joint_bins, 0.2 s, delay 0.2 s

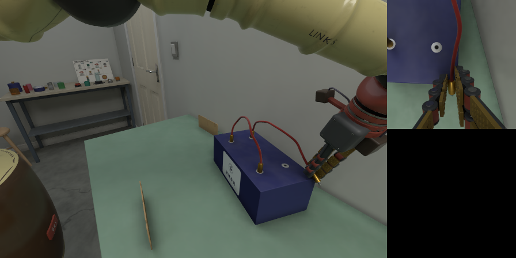R joints 22 68 0 42 23 73 60, 840 -209 142, 11 37 -92, 99 -2 11, 12. Torso joints 255. Base. Camera 446 -439 433, 31 85 -43, 93 -36 -4

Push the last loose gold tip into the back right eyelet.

130 126 128 129 135 130 127 12 128 128 128 128
